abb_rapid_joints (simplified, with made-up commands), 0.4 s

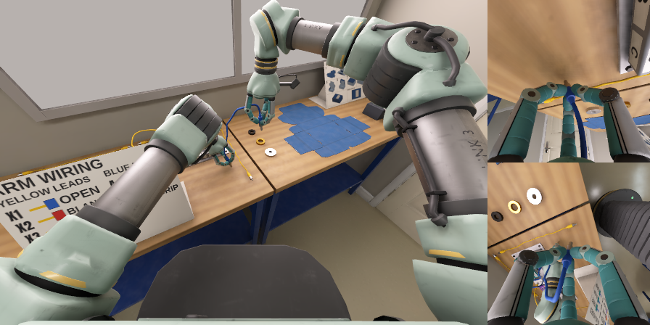R joints 112 10 -102 63 -105 114 39, 585 -56 284, 0 1 -100, -90 44 0, 7, tips 0 -12 144, 9 5 144, -10 6 144. L joints 98 -21 139 58 57 81 -28, 633 72 43, 2 -42 -91, 88 44 -19, 7, tips 0 13 144, 10 -6 143, -9 -6 143. Torso joints 391. Base. Head 0 46. Camera 109 0 577, 69 0 -72, 0 -100 0
T_ROB_R: MoveAbsJ [112.0,10.3,-101.9,62.5,-104.7,113.7,39.4], v10, fine, tool0;
T_ROB_R: g_MoveTo 7.0;
T_ROB_R: Set_thumb [0.0,-12.5,144.1];
T_ROB_R: Set_index [9.2,5.5,144.0];
T_ROB_R: Set_middle [-9.7,6.0,143.9];
T_ROB_L: MoveAbsJ [98.3,-21.4,139.0,57.7,56.5,81.4,-28.3], v10, fine, tool0;
T_ROB_L: g_MoveTo 7.1;
T_ROB_L: Set_thumb [0.0,12.6,144.2];
T_ROB_L: Set_index [9.7,-5.7,143.0];
T_ROB_L: Set_middle [-8.9,-6.0,143.1];
Set_torso [391.3];
Set_base [0.0,0.0,0.0];
Set_head [0.1,45.8];

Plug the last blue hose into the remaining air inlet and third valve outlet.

T_ROB_R: MoveAbsJ [112.2,14.1,-101.6,67.7,-104.9,113.0,41.2], v60, fine, tool0;
T_ROB_R: g_MoveTo 26.7;
T_ROB_R: Set_thumb [-0.5,14.5,125.8];
T_ROB_R: Set_index [-22.4,-12.6,115.1];
T_ROB_R: Set_middle [21.7,-12.2,115.0];
T_ROB_L: MoveAbsJ [105.7,-20.1,138.2,59.1,50.0,89.4,-29.6], v150, fine, tool0;
T_ROB_L: g_MoveTo 23.8;
T_ROB_L: Set_thumb [0.0,-12.9,127.3];
T_ROB_L: Set_index [-20.0,11.4,117.1];
T_ROB_L: Set_middle [20.7,12.2,116.3];
Set_base [0.1,0.0,0.0];
